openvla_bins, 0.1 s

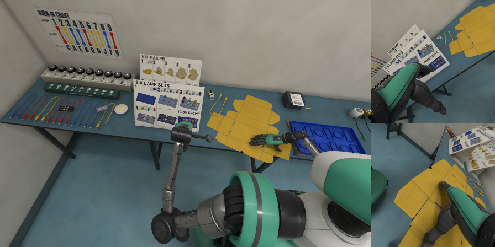R 506 159 1081, -4 56 82, -96 -24 12, 96, tips 13 -37 105, 26 139 101, 11 150 106, -17 140 102, -37 121 87. L 5 71 816, -5 57 82, -13 81 -57, 96, tips 15 12 123, 21 -106 124, 4 -106 125, -13 -107 122, -28 -104 102. Base. Camera 1746, 5 -57 -82

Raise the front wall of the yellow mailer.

128 124 122 128 128 128 255 128 128 128 128 128 128 128 128 128 128 128 128 128 128 128 128 128 128 128 128 128 255 128 128 128 128 128 128 128 128 128 128 128 128 128 128 128 128 128 128
